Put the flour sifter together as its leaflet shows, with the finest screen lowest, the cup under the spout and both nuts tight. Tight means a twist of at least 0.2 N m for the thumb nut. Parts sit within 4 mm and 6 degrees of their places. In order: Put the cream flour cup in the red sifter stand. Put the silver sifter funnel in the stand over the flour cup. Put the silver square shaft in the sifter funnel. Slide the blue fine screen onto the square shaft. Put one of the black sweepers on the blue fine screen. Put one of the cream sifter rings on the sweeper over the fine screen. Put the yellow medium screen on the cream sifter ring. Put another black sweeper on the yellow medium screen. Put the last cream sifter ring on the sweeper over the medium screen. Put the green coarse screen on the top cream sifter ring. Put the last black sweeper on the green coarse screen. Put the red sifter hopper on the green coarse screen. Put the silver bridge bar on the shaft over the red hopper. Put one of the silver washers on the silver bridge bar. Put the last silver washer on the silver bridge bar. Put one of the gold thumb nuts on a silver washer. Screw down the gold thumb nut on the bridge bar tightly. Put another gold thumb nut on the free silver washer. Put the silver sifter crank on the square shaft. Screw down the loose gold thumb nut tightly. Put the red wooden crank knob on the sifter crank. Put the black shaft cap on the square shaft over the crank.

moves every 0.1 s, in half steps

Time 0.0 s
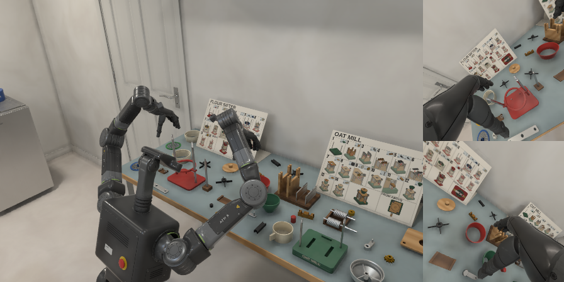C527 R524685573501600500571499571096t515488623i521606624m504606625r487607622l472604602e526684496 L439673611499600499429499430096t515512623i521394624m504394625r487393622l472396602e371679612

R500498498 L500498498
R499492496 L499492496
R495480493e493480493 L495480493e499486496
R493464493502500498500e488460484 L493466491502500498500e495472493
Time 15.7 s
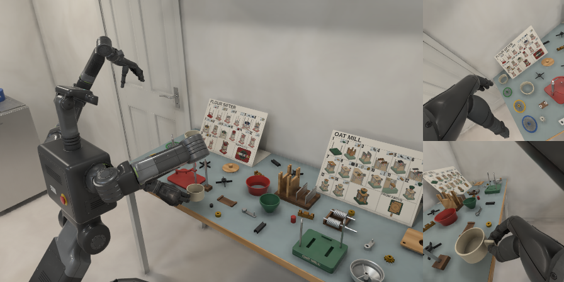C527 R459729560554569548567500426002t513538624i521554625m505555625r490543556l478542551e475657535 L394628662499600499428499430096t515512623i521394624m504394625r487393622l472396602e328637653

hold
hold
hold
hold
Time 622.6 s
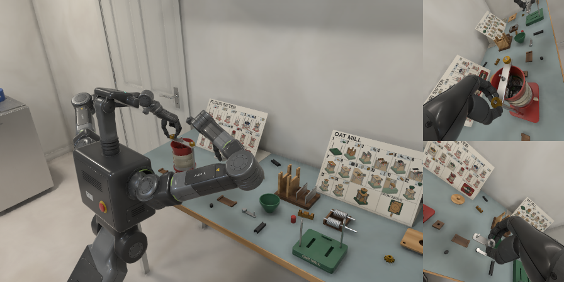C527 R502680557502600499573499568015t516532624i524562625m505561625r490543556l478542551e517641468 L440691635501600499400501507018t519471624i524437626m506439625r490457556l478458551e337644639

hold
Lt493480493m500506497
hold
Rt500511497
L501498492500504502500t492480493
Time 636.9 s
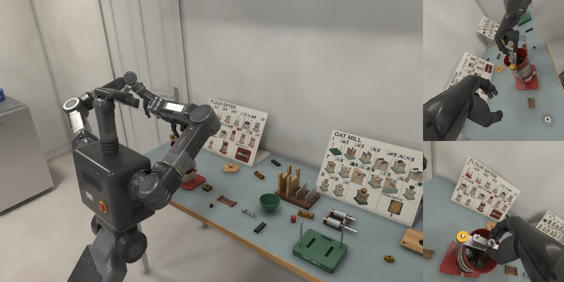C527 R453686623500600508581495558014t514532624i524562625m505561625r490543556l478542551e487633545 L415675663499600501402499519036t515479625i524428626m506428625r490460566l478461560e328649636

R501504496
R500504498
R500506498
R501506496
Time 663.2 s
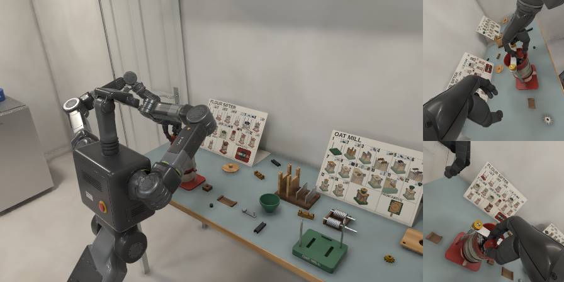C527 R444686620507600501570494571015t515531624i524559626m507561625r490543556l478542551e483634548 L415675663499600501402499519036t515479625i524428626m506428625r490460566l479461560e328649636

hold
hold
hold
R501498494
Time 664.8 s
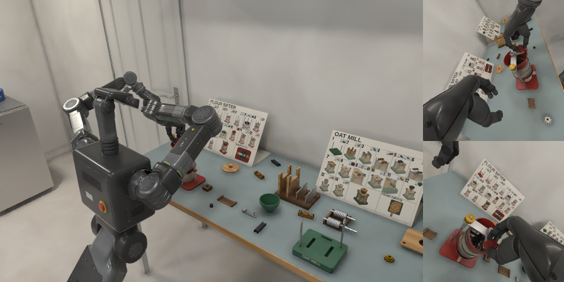C527 R448686614507600501570494571014t513531624i524560626m507561625r490543556l478542551e489634544 L415675663499600501402499519036t515479625i524428626m506428625r490460566l479461560e328649636

R516498490
R517498493t505510498i499494498m500496499
R517498495t504509498m500499500
R517498497t504510497i499493497
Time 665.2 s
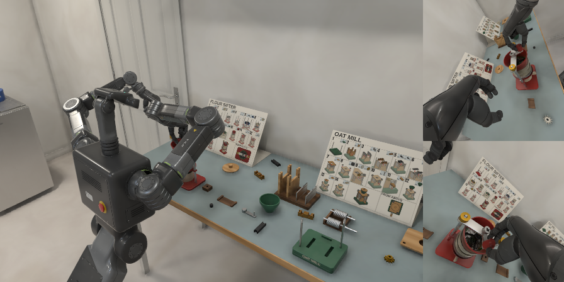C527 R452686613507600501570494571014t514530625i524560626m506558625r490543556l478542551e491634542 L415675662499600501402499519036t515479625i524428626m506428625r490460566l479461560e328649636

R517498497i498493498
R516498499
R516498501i498494498m500498499
R516498503
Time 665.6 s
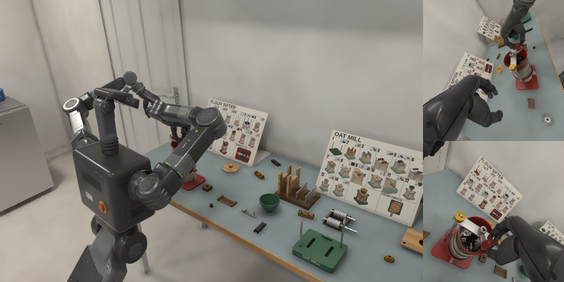C527 R455686613507600501570494571014t514530624i524560626m506557624r490543556l478542551e493634540 L415675662499600501402499519036t515479625i524428626m506428625r490460566l479461560e328650636

R515498504
R515498506
R513498506t507510498
R511498508
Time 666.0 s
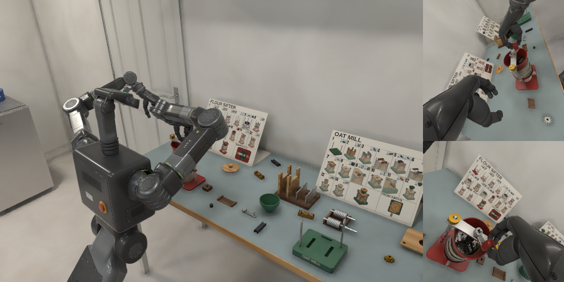C527 R458686614507600501571494571013t512530624i524559625m506556624r490543556l478542551e494635540 L415675662499600501402499519036t515479625i524428626m506428625r490460566l479461560e328650636

R511500510
R509500509
R507500509
R505500509
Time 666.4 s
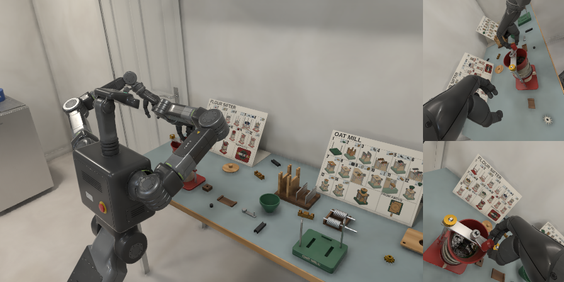C527 R460686615507600501571494571012t511530624i523558625m506556624r490543556l478542551e495635539 L415675662499600501402499519036t515479625i524428626m506428625r490460566l479461560e328650636

R503498509
hold
hold
R495500503
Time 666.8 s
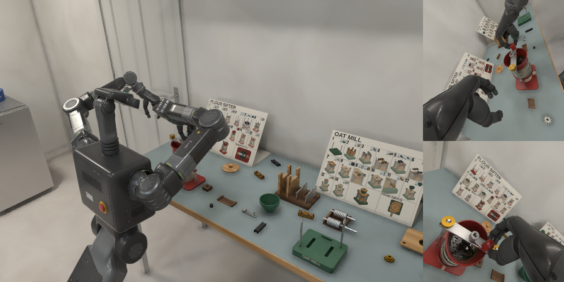C527 R461686616507600501571494571012t510530624i523557625m506556624r490543556l478542551e495635539 L415675662499600501402499519036t515479625i524428626m506428625r490460566l479461560e327650636

hold
hold
Rt505505499i500499500
Rt500499500i500499500
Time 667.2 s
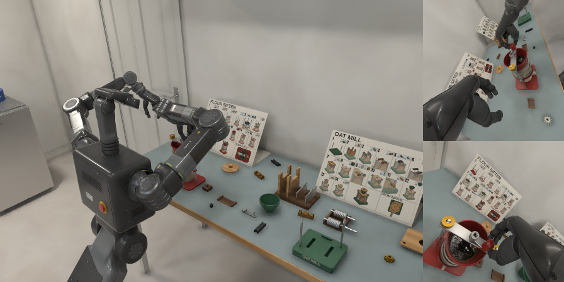C527 R461686616507600501571494571012t509530624i523558625m506556624r490543556l478542551e495635539 L415675662499600501402499519036t515479625i524428626m506428625r490460566l479461560e327650636

Ri500501500m500501500
Rt501498500i500502500m500502500
Rt502499500i500504500m500503500
Rt503498500i500504500m500504500
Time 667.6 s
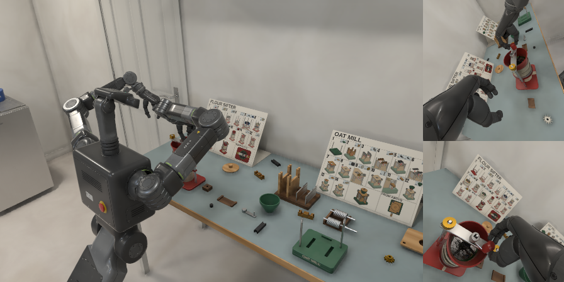C527 R461686617507600501571494571018t506526624i523560625m506558624r490543556l478542551e495635540 L415675663499600501402499519036t515479625i524428626m506428625r490460566l479461560e327650636

Rt506493500i500510500m500511501r500500503l501499503
Rt509490500i500512500m500514501r500499504l500499503
Rt510491500r500498507l501498506
Rt504497501m500506501l500499503
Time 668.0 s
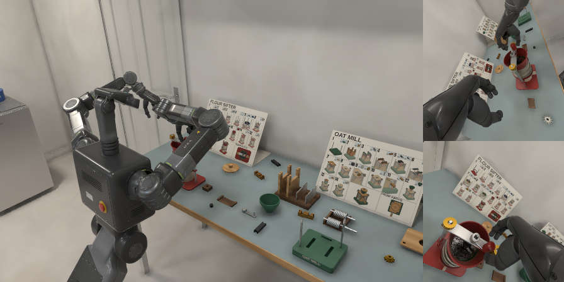C527 R460686617507600501571494571040t516516624i523572625m506572625r490541561l478540555e495636540 L415675663499600501402499519036t515479625i524428626m506428625r490460566l479461560e328650636

Rt500502501i500502501r500501504
Rt498504500r500500502l500500502
Ri500501500m500501500r500500502
hold
Rl500500502
Rr500499501
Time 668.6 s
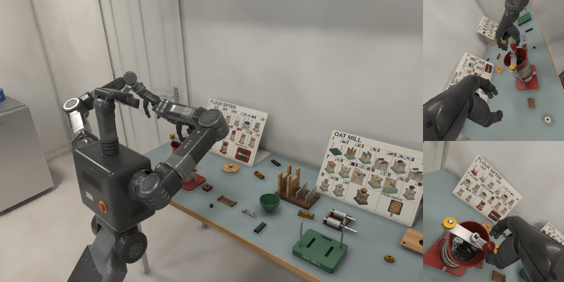C527 R460686617507600501571494571038t515520624i523573625m507574625r490541565l478539559e495636540 L415675663499600501402499519036t515479625i524428626m506428625r490460566l479461560e328650636

Rl501500502
hold
R500498498
hold
R502498500
hold
R504498501
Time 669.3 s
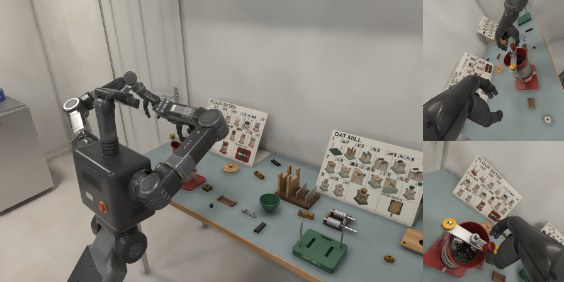C527 R461686617507600501571494571039t515520624i523573625m507574625r490540566l479539560e495636540 L415675663499600501402499519036t515479625i524428626m506428625r490460566l479461560e328650636

R504498501
R504498501
R504498501
R502496500
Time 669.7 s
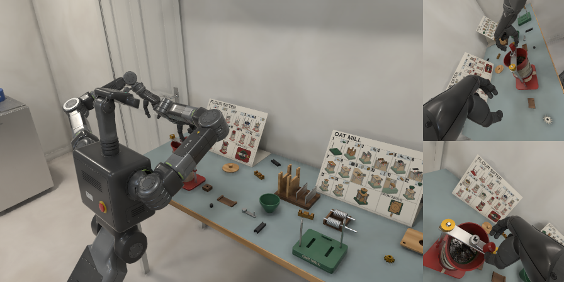C527 R462686618507600501571494571039t515520624i523573625m507574625r490540566l479539560e495636540 L415675663499600501402499519036t515479625i524428626m506428625r490460566l479461560e328650636

R502496500
hold
hold
R500498498
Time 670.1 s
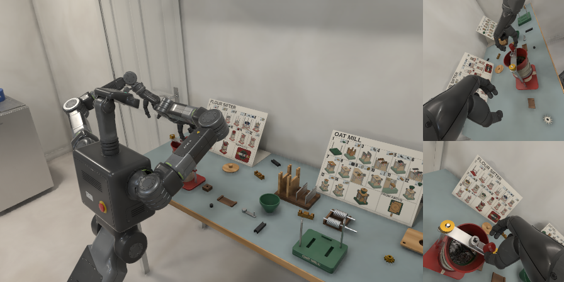C527 R462686618507600501571494571039t515520624i523573625m507574625r490540566l479539560e495636540 L415675663499600501402499519036t515479625i524428626m506428625r490460566l479461560e328650636

hold
hold
hold
R495490491
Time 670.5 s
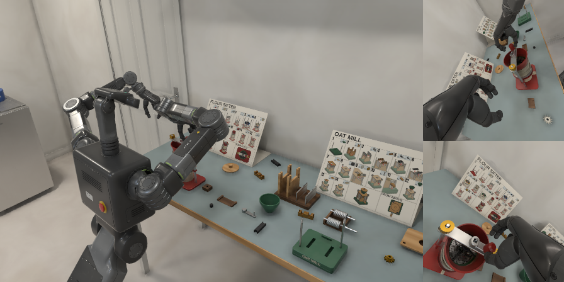C527 R462686619507600501571494571039t515520624i523573625m507574625r490540566l479539560e495636540 L415675663499600501402499519036t515479625i524428626m506428625r490460566l479461560e328650636

R492480489
R492462489
R496448489
R503442482
